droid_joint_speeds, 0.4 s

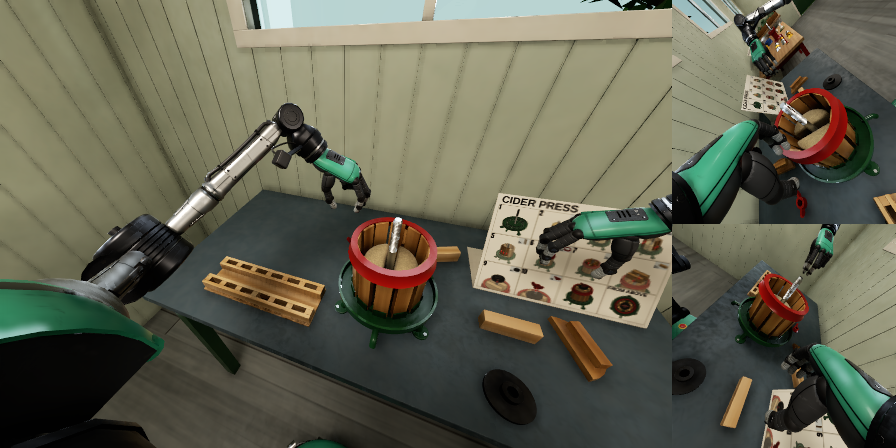R joints 63 39 -35 65 89 -95 -67, 563 -265 272, 0 0 -100, 13 99 0, 65, tips 15 6 124, 21 87 126, 4 87 126, -13 87 122, -27 89 109. L joints 58 44 -33 89 89 -86 -50, 536 201 317, 12 -3 -99, -20 98 -5, 42, tips 15 -18 124, 24 -75 125, 6 -75 125, -10 -41 65, -21 -39 59. Torso joints 303. Base. Camera 110 35 630, 71 32 -63, 39 -92 -3

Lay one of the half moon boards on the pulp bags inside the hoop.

[0.00, 0.00, 0.00, 0.01, 0.00, 0.00, 0.00, 0.33, 0.000, 0.000, 0.000, 0.000, 0.000, 0.000, 0.000, 0.000, 0.000, 0.000, 0.000, 0.000, 0.000, 0.000, 0.000, 0.29, -0.19, 0.04, -0.56, 0.06, -0.10, -0.76, 0.57, 0.000, 0.000, 0.000, 0.000, 0.000, 0.000, 0.000, 0.000, 0.000, 0.000, 0.000, 0.000, 0.000, 0.000, 0.000, 0.000, 0.000, 0.000, 0.000]
